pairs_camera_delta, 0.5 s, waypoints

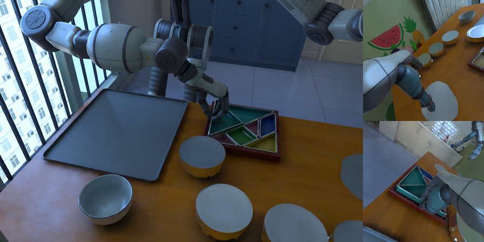R 105 -22 916, 7 79 61, 98 7 -20, 0, tips 21 49 152, 28 65 154, 7 66 155. L 517 -14 631, -2 79 61, 53 -51 67, 119, tips 21 13 152, 30 -130 154, 6 -130 154. Camera 596, 2 -79 -62

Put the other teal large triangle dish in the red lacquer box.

R: position x=+0 y=+3 z=+2 rotation rx=-0.1 ry=+0.1 rz=-0.1 grip=+1 thumb thumb_x=+5 thumb_y=+31 thumb_z=-14 index index_x=+0 index_y=-22 index_z=-10 middle middle_x=+0 middle_y=-11 middle_z=-6 | L: position x=+0 y=+0 z=+0
